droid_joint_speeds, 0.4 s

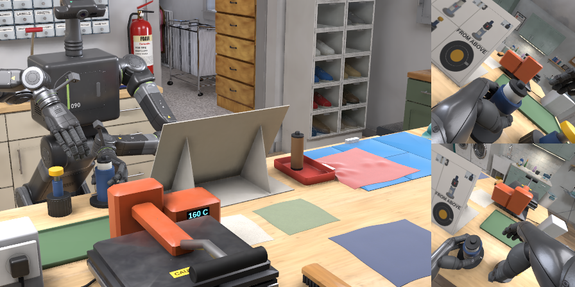R joints 127 63 -113 117 81 -59 65, 490 -232 1022, 1 24 -97, 100 -5 0, 88, tips 15 -5 124, 21 97 126, 4 98 126, -12 99 122, -28 99 105. L joints 53 6 -80 100 -23 -70 154, 504 -167 907, 51 -81 -28, -85 -53 -1, 40, tips 15 -20 124, 21 -74 125, 5 -77 125, -12 -80 121, -27 -88 110. Torso joints 246. Base. Camera 1957 -902 1539, -74 59 -31, 62 78 0

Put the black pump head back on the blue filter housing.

[-0.21, 0.59, 0.05, -0.27, 0.65, 0.38, -0.90, 0.09, 0.000, 0.000, 0.000, 0.000, 0.000, 0.000, 0.000, 0.000, 0.000, 0.000, 0.000, 0.000, 0.000, 0.000, 0.000, 0.00, 0.01, 0.00, 0.01, 0.00, 0.00, 0.00, 0.73, 0.000, 0.000, 0.000, 0.000, 0.000, 0.000, 0.000, 0.000, 0.000, 0.000, 0.000, 0.000, 0.000, 0.000, 0.000, 0.001, 0.000, 0.000, 0.000]
